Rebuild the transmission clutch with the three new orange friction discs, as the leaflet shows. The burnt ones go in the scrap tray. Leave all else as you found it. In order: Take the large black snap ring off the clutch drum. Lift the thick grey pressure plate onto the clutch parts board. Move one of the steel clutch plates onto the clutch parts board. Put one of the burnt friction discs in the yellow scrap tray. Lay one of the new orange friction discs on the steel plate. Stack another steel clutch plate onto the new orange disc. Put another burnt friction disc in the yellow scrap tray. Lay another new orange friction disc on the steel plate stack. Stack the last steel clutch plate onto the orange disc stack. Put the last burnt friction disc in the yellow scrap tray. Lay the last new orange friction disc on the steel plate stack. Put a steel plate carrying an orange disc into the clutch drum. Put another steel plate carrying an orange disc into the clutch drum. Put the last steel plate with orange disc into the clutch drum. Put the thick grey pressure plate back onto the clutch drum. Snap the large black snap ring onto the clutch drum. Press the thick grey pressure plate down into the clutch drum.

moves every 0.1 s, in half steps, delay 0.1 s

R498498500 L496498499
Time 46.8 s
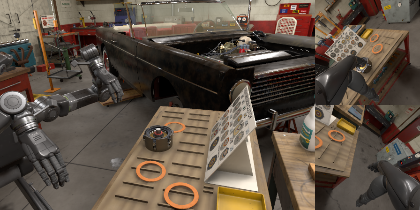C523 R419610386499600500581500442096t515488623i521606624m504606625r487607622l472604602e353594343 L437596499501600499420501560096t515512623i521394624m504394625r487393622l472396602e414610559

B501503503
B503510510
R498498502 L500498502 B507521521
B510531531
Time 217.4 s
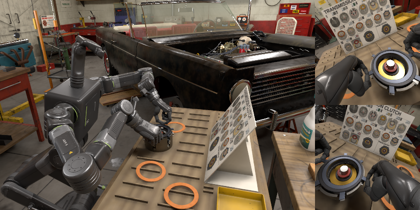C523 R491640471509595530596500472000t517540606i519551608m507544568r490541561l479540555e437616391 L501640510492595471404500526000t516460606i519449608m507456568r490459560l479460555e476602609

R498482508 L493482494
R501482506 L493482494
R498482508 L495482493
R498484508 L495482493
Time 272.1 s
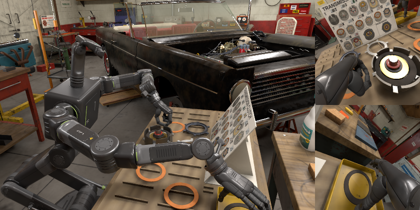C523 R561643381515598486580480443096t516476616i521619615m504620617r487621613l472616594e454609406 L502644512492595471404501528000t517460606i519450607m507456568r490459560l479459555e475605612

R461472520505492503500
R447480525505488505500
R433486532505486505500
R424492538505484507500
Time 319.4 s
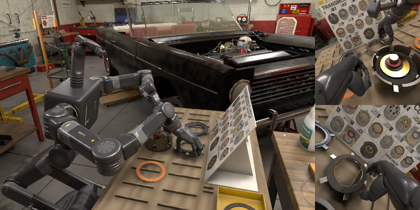C523 R529650464500600499599500483060t515509624i521584626m504585625r488585622l473584611e455613406 L502645513492595470404501528000t517460606i519450607m507456568r490459560l479459555e474606612

R498496500t500495500i500506500m500505500r499505500l500507498
R498494500t500489500i500513499m500511500r499511500l499512496
R498490498t500484500i500515500m500515500r500515500l499515494
R498488498t500483499i500516499m500516500r500515500l499515493
R500488500t500483495i500515495m500517496r500516497l500514493
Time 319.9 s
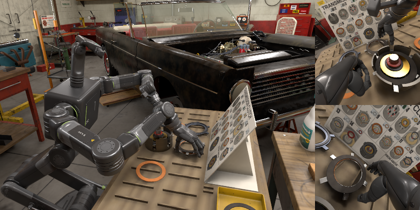C523 R529649464500600500599500483089t515495624i521600625m504598626r487599622l473595607e455612406 L502645513492595470404501528000t517460606i519450607m507456568r490459560l479459555e474606612

R501488506t500485493i500514493m500517493r500513495l500514491
R502492517500498500500t501487493i500513493m500513493r500513493l499514490
R504494526t499493495i500511493r500509494
R505498532500498500500t500496498i500508495m500503498
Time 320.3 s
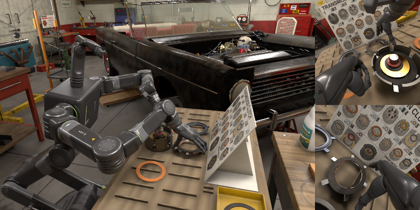C523 R529647466500600500599500484096t516476617i521614621m504618619r487617616l472614595e455611407 L502645513492595470404501528000t517460606i519450607m507456568r490459560l479459555e474606612

R506498534500496500500t499499498i500507495
R505498534t500500499i501506496
R505498534i501505496
R503500531i501504497
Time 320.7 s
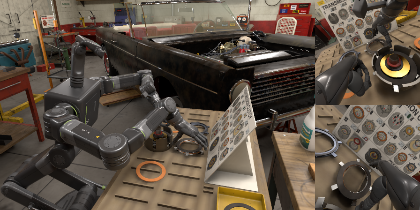C523 R531647472500600500599500486096t515475615i521618619m504620618r487620613l472616593e459611412 L502645513492595470404501528000t517460606i519450607m507456568r490459560l479459555e474606612

R504502528500498498500i500503497
R504502526i500503497
R503504523500500500500i500504497
R502506517i500504497
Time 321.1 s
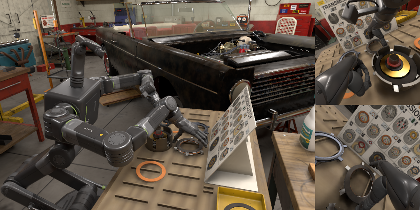C523 R532648478500600500599500487096t515475615i521618619m504620617r487620613l472616593e462611416 L502645513492595470404501528000t517460606i519450607m507456568r490459560l479459555e474606612

R500508510i500504497
R499510504i500504497
R498512502i500504497
R498510500i500504497
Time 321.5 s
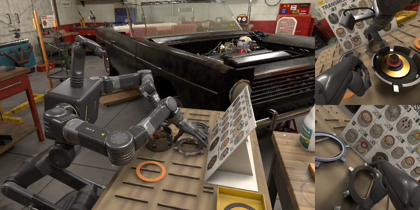C523 R533650480500600500599500486096t515475615i521618618m504620617r487620613l472616593e463612418 L502645513492595470404501528000t517460606i519450607m507456568r490459560l479459555e474606612

R497506497
hold
R498498500i501503497
Ri501503497
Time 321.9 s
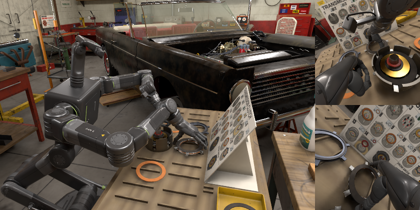C523 R532652480500600500599500486096t515475615i521618619m504620617r487620613l472616593e463613418 L502645513492595470404501528000t517460606i519450607m507456568r490459560l479459555e474606612

Ri500504497
Ri500504497
Ri500504497
Rt500503502i500490505m500495503r500496503l500495504
Rt500510506m500489507r500490506l500490508
Rt500506504i500491504m500499500r500490507
Rt500501500i500492503r500491505l500494505
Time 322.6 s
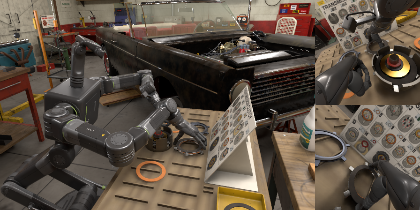C523 R533651480500600500599500486096t515478618i521612622m504614622r487613618l471609599e463613418 L502645513492595470404501528000t517460606i519450607m507456568r490459560l479459555e474606612

Ri500492503
hold
Ri500495502
hold
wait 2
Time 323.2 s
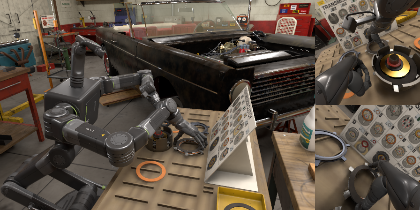C523 R532651480500600500599500486096t515478617i521611622m504617618r487607621l472605602e463613418 L502645513492595470404501528000t517460606i519450607m507456568r490459560l479459555e474606612

R498496500
hold
R498492498
R498490498
R498488500
R498488500
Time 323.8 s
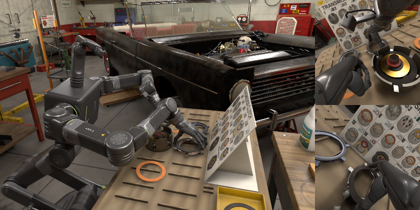C523 R532650480500600500599500486096t515478617i521610622m504617618r487607621l472605602e463613418 L502645513492595470404501528000t517460606i519450607m507456568r490459560l479459555e474606612

R498490502
R498492500
hold
hold
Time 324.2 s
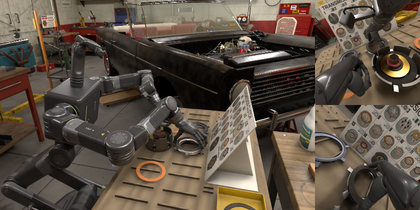C523 R532649480500600500599500486096t515478617i521610622m504617618r487607621l472605602e463612418 L502645513492595470404501528000t517460606i519450607m507456568r490459560l479459555e474606612

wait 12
R497496497
R497496493
R494496488
R493496484
R493496476
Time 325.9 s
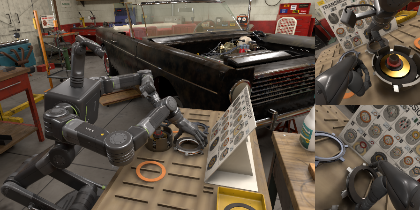C523 R532649479500600500599500486096t515478617i521610622m504617618r487607621l472605602e462612417 L502645513492595470404501528000t517460606i519450607m507456568r490459560l479459555e474606612

R495494470500502500500
R492494465
R490494461500502498500
R490496455500504498500
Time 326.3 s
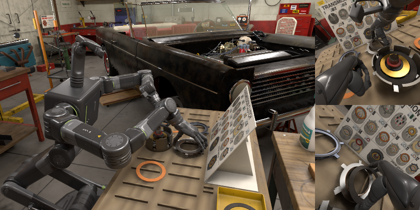C523 R531648473500600500599500485096t515478617i521610623m504617618r487607621l472605602e460611413 L502645513492595470404501528000t517460606i519450607m507456568r490459560l479459555e474606612

R489496448498506500500
R487494442498506500500
R485492439500506498500
R482492436500508498500
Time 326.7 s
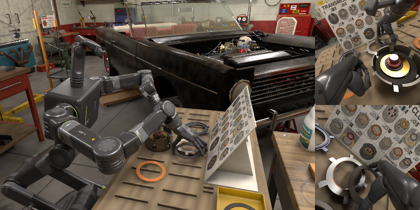C523 R529648463501600499598499482096t515478617i521610623m504617618r487607621l472605602e454611406 L502645513492595470404501528000t517460606i519450607m507456568r490459560l479459555e474606612

R480492434500510498500
R481492430498510500500
R482494428498510500500
R484494429498510498500
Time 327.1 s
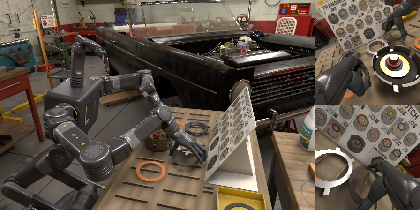C523 R526647451502600499597498477096t515478617i521610623m504617618r487607621l472605602e446611398 L502645513492595470404501528000t517460606i519450607m507456568r490459560l479459555e474606612

R484494429500510498500
R487492429500510498500
R490492428498510498500
R493492431498512498500
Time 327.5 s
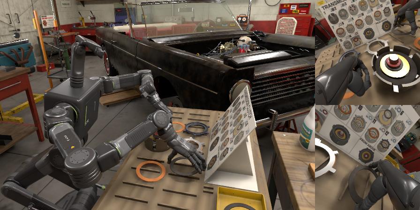C523 R523646434503600499595497469096t515478617i521610623m504617618r487607621l472605602e438611391 L502645513492595470404501528000t517460606i519450607m507456568r490459560l479459555e474606612

R497492432498512498500
R501490433498510498500
R503488431497510497500
R508488430497512495500
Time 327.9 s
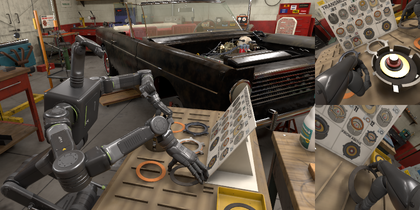C523 R523645420505600498592495462096t515478617i521610623m504617618r487607621l472605602e431610387 L502645513492595471404501528000t517460606i519450607m507456568r490459560l479459555e474606612

R513486433497512493500
R517486436497512495500
R520484439497510495500
R529484445497510495500
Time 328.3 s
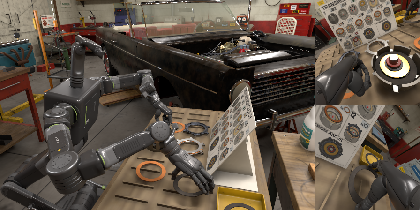C523 R526643405507600496589491455096t515478617i521610623m504617618r487607621l472605602e428610386 L502645512492595471404501528000t517460606i519450607m507456568r490459560l479459555e474606612

R536486451495510493500
R543488456495510493500
R550490462495508495500
R557490466497508495500
